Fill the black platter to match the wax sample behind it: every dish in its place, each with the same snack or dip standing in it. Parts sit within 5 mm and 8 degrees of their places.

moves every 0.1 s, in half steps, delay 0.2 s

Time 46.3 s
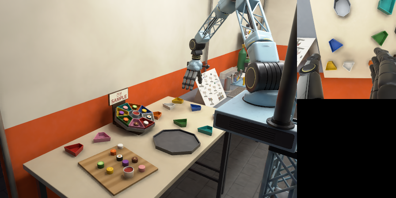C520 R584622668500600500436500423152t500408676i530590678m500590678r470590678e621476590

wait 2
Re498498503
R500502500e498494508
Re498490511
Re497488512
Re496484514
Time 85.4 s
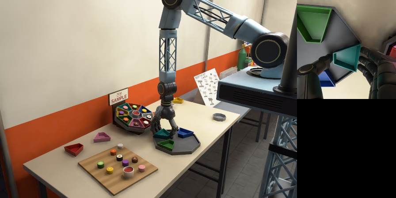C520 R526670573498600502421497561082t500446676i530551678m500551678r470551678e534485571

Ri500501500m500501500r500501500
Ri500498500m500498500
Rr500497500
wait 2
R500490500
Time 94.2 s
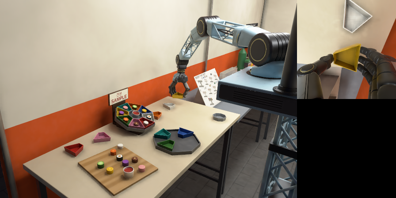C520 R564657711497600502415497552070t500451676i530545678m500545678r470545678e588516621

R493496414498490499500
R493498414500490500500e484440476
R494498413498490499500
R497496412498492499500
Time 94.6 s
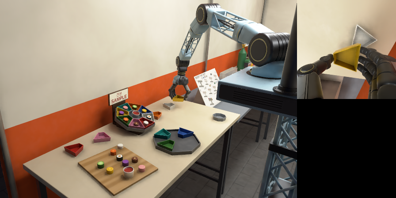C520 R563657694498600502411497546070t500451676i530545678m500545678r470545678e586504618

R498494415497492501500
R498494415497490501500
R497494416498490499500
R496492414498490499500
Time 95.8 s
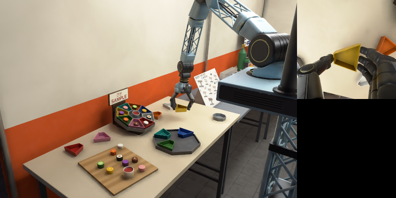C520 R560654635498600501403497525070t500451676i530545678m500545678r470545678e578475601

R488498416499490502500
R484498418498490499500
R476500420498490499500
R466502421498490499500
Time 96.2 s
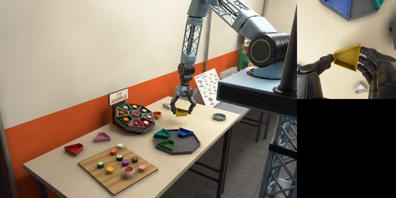C520 R557654617497600501402497517070t500451676i530545678m500545678r470545678e573471596

R459502424498490499500
R455500427500490500500
R455498427500488500500
R454500426500488500500
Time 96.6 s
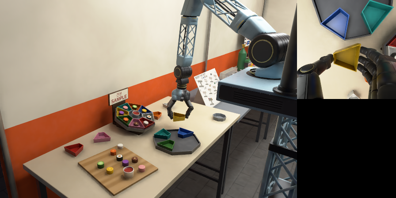C520 R548654600497600500401497510070t500451676i530545678m500545678r470545678e562470588

R453502427500490500500
R452502429500490500500
R454502428498488499500
R456502425500488500500
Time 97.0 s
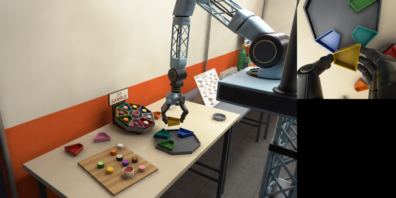C520 R538654584497600501400497501070t500451676i530545678m500545678r470544678e550470577

R455502424500488500500
R454500426500488500500
R457506432499490502500
R462516442499492502500
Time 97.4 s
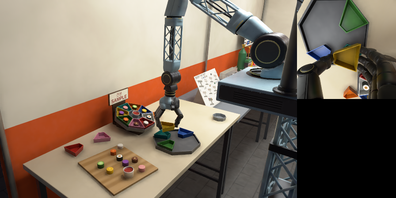C520 R528655568498600500400498492070t500451676i530545678m500545678r470544678e539470564

R473530460500494500500
R486544477500496500500
R495544490
R499532497
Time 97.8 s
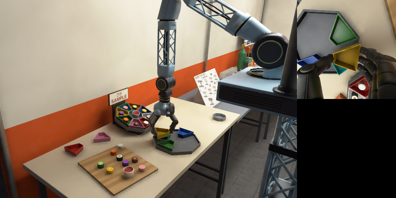C520 R522661558498600500401498488070t500451676i530545678m500545678r470544678e531477557

R498516499
hold
hold
hold
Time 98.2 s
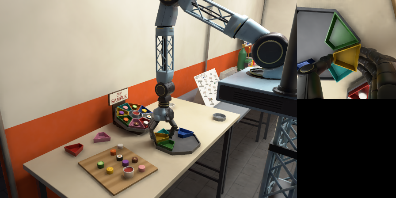C520 R522666558497600500401497487070t500451676i530545678m500545678r470544678e529481558

hold
R500502500
R500506500
R501508498
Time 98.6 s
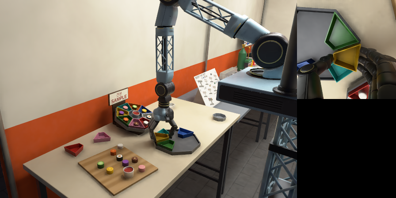C520 R522666558497600500401497487070t500451676i530545678m500545678r470544678e529481559

R501508498
R500510500500498500500
R500510500
R500508500
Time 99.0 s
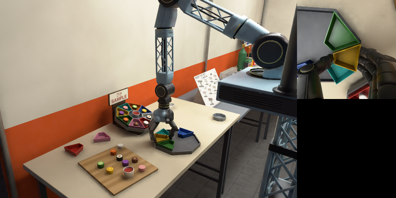C520 R522668557497600500401497487070t500451676i530545678m500545678r470544678e528483559

R501504498
hold
hold
Rt500506500i500497500m500497500r500497500
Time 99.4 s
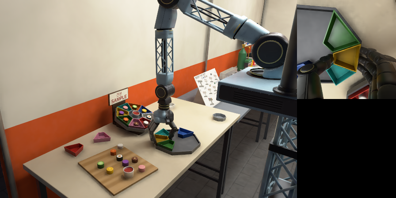C520 R522669557497600500401497487070t500451676i530544678m500544678r470544678e528484560

Rt500501500i500500501m500500501r500500501
Rt500499500i500501500m500501500r500501500
Ri500501500m500501500
Rt500499500i500501500m500501500r500501500
R500504500t500499500i500502500m500502500r500502500
Rt500495500i500506500m500506500r500506500
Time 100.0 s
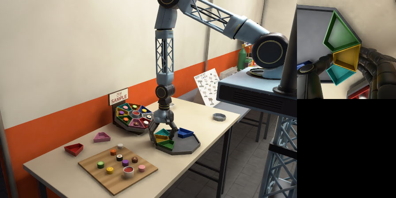C520 R522669557497600500401497487073t500449676i530545678m500545678r470545678e528484560

Rt500491500i500512500m500512500r500512500
Rt500492500i500513500m500513500r500513500
Rt500497500i500507500m500506500r500506500
Ri500501500m500501500r500501500
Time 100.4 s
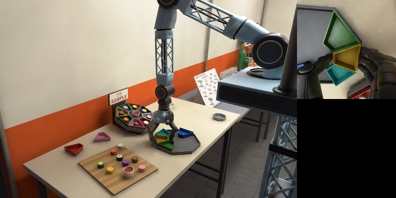C520 R522669557497600500401497487090t500442676i530555678m500555678r470555678e527485560

Ri500498500m500498500r500498500
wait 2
R500490500
R500480500
R499462497
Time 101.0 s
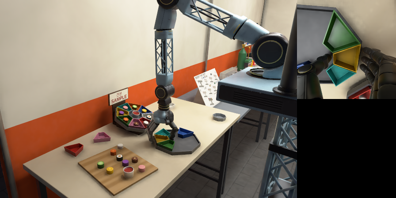C520 R522669557497600500401497487091t500442676i530556678m500556678r470556678e527484559

R496446495500498500500t500498500i500502500m500502500r500502500
R485446493500490500500
R471458490500482500500
R455474485501474498500
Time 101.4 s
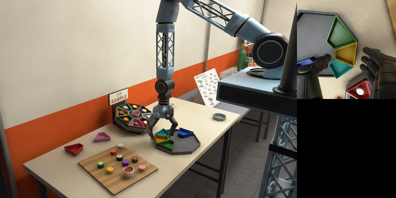C520 R521660557497600500401497485092t500442676i530557678m500557678r470557678e530477557

R445486479501468498500t500499500
R440490476500464500500
R440494476500464500500
R441494478500466500500e484504469
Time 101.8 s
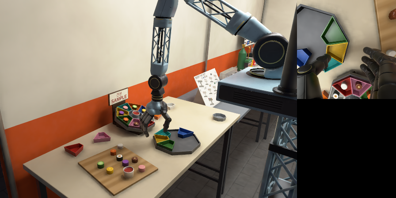C520 R509654552497600499408497461094t500440676i530558678m500558678r470558678e529471547

R438496475500466500500
R438496475500464500500
R440494476500464500500
R440494476499466502500
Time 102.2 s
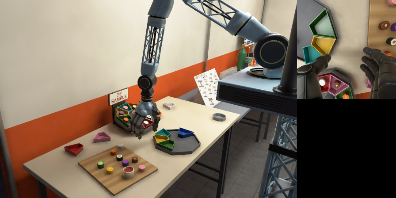C520 R496654547498600499422498438094t500440676i530558678m500558678r470558678e525472540

R440496476499466502500e488510486
R439494477500464500500
R438494479500464500500
R439494485500466500500
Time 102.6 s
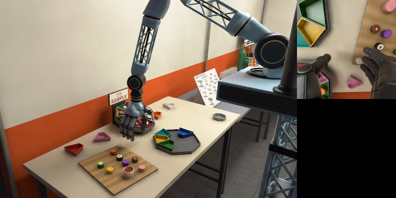C520 R482652542499600498442498419094t500440676i530558678m500558678r470558678e523474537

R441494497500466500500
R436496517499466502500
R433500537499466502500
R433500549500466500500
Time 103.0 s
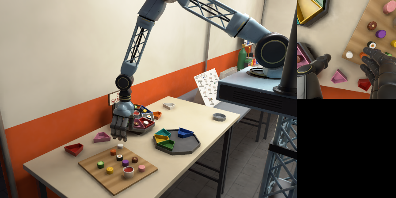C520 R468651541499600498465498406094t500440676i530558678m500558678r470558678e521479539

R436500552500464500500
R433502553499464502500
R435508554499466502500
R434506551499466502500
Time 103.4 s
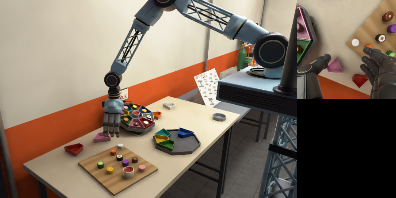C520 R454651552500600497492497400094t500440676i530558678m500558678r470558678e521488550

R433502549499466502500
R439506547502468501500e489556522
R446516543502472501500
R460530527501480503500
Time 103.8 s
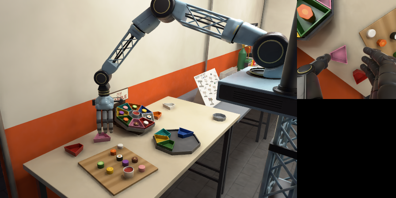C520 R441652562501600497515497401094t500440676i530558678m500558678r470558678e520498557

R479540515501490503500
R492536505501496503500
R500524500
R500512500
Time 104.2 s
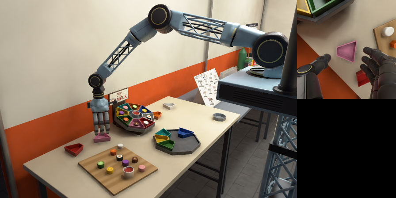C520 R434659567502600497528497404094t500440676i530558678m500558678r470558678e517510560

R502504501500500500500
hold
hold
R501500498
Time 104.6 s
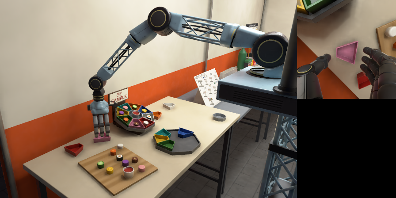C520 R434661567501600497528497404094t500440676i530558678m500558678r470558678e517513560

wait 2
R500504500
R500510500
R502522501500502500500
R502532501
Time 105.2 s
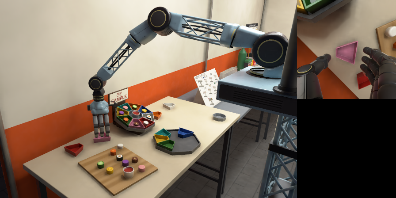C520 R434662567501600497528497404094t500440676i530558678m500558678r470558678e517514560

R502534501500502500500
R500532500
R500522500502502501500
R501512498
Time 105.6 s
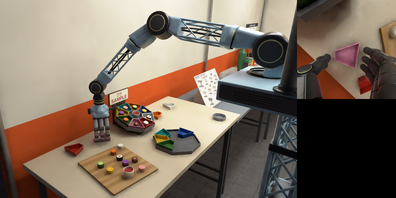C520 R434668567501600497527497404094t500440676i530558678m500558678r470558678e516518560

R501506498500502500500
R500502500
hold
hold
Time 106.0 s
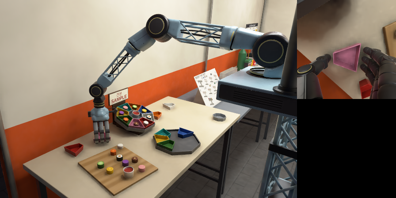C520 R434672567501600497525497403094t500440676i530558678m500558678r470558678e515521559

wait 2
Rt500502500i500498500m500498500r500498500
Rt500505500i500495500m500495500r500495500
hold
Ri500495500m500495500r500495500
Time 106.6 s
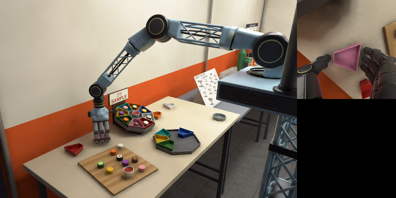C520 R434671567501600497525497403091t500441676i530556678m500556678r470556678e515521559

Ri500495500m500495500r500495500
Rt500504500i500495500m500495500r500495500
Rt500504500i500495500m500495500r500495500
Rt500504500i500495500m500495500r500495500
Rt500505500i500495500m500495500r500495500
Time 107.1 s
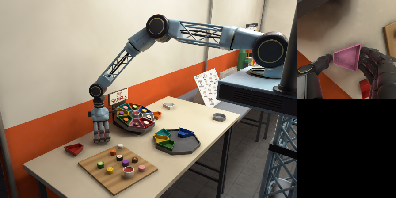C520 R434671567501600497525497403080t500446676i530550678m500550678r470550678e515521559

Rt500505500i500495500m500495500r500495500
Rt500505500i500495500m500495500r500495500
Rt500501500i500499500m500499500r500499500
Rt500505500i500498500m500498500r500498500
Rt500510498i500496499m500496499r500496499
Rt500513498i500494499m500494499r500494499
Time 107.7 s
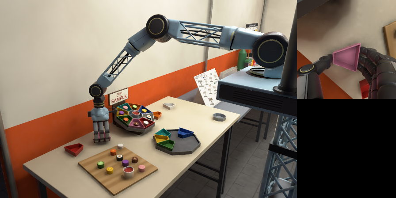C520 R434672567501600497525497403070t500451676i530544678m500544678r470544678e515521559

hold
Rt500513498i500493499m500493499r500493499
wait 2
R502490501
R502478501
R501458503
R503444499
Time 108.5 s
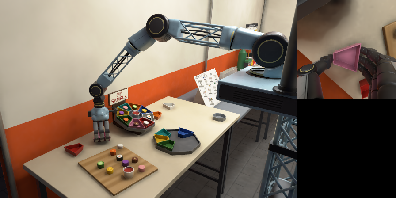C520 R434670567501600497525497403070t500451676i530544678m500544678r470544678e515521559

R512440491
R530450481500502500500
R550468467
R566484456498504499500
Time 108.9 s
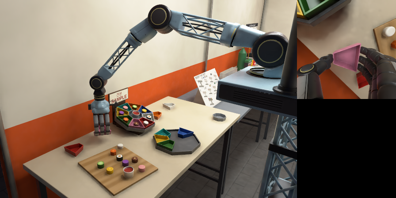C520 R437658565501600498525498403070t500451676i530544678m500544678r470544678e518507559

R572494450
R569494448500504500500
R567492447501504498500
R566490449499504497500e504454465
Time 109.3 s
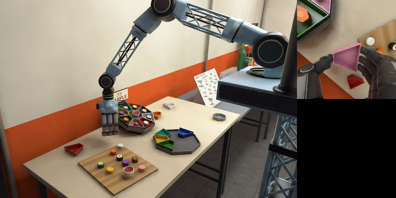C520 R452656555500600498522498403070t500451676i530544678m500544678r470544678e521493555

R567490451
R571490456498504499500
R575490461
R577492469501504498500
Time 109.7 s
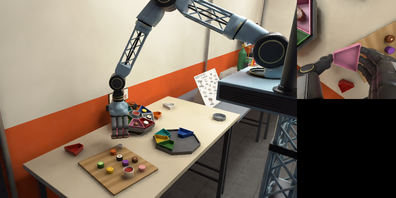C520 R467654544500600497519497402070t500451676i530544678m500544678r470544678e522483548

R580496483
R586500493
R588500501498502499500
R587500499
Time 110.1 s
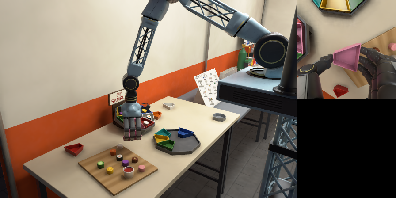C520 R482653540500600498517498402069t500451676i530544678m500544678r470544678e524477544

R588502497
R587504494499502497500
R585502498
R584502499
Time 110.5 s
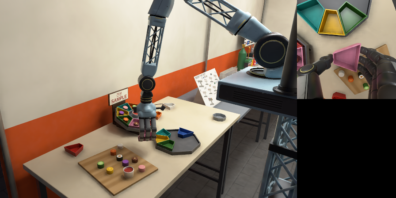C520 R501653539500600497516497401069t500451676i530544678m500544678r470544678e527472543

R587502499501502498500
R588500497
R588500497500502500500
R588502497
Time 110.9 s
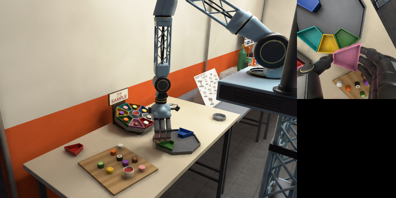C520 R520654539501600497515497401069t500451676i530544678m500544678r470544678e527469540

R584508499501502498500
R574518500e484526500
R550530502e477540507
R527538502
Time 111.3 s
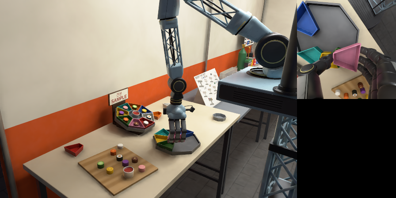C520 R539655539500600498514498401069t500451676i530544678m500544678r470544678e526470537

R512534500
R503524499
R500512500500502500500
R502504501
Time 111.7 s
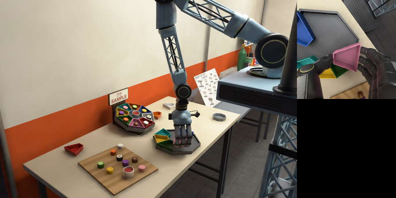C520 R544663539501600498514498401069t500451676i530544678m500544678r470544678e520480538

hold
R500498500
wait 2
R502502501
R502504501
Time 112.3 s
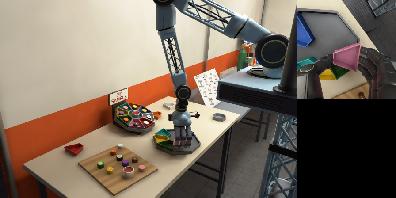C520 R544663539501600498513497401069t500451676i530544678m500544678r470544678e520481538

R501506503
R501510503
R502514501
R500516500
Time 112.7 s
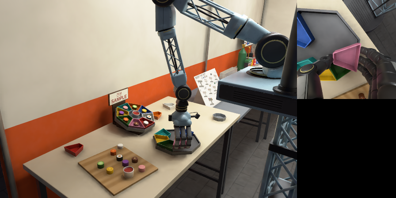C520 R544664539501600498513497401069t500451676i530544678m500544678r470544678e519483539

R500516500
R500514500
R501510498
R501506498
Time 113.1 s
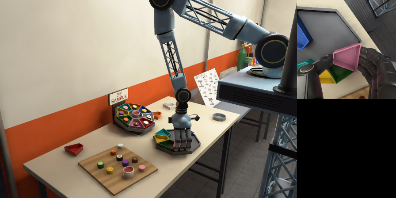C520 R545667539501600498513497401069t500451676i530544678m500544678r470544678e517486539

hold
hold
R502506501t500506500i500497500m500497500r500497500
Rt500501500i500500501m500500501r500500501
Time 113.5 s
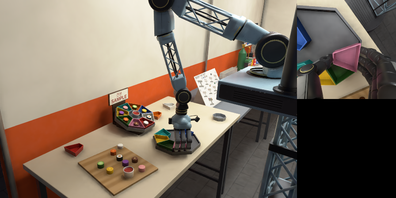C520 R545668539501600497513497401069t500451676i530544678m500544678r470543677e517487540

Rt500499500i500501500m500501500r500501500
hold
Rt500499500i500501500m500501500r500501500
Ri500502500m500502500r500502500
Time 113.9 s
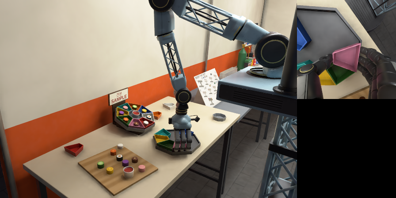C520 R545668539500600496512496401072t500449676i530545678m500544678r470544678e517487541

Rt500496500i500505500m500507501r500507501
Rt500492500i500510500m500513501r500513501
Rt500491500m500515501r500515501
Rt500495500m500507500r500509500
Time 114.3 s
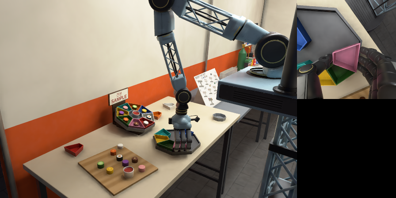C520 R545669539500600496512496401077t500447676i530548678m500547678r470546677e517487540

Rt500499500m500501500r500501500
Rt500502500m500498500
hold
hold
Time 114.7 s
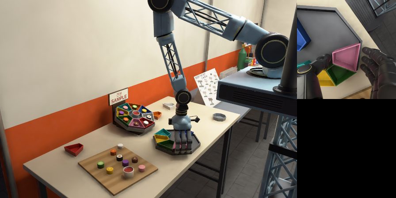C520 R545669539501600497513497401093t500441676i530555678m500557678r470557678e516488539

hold
R500500500
R499500497
hold
R500500496
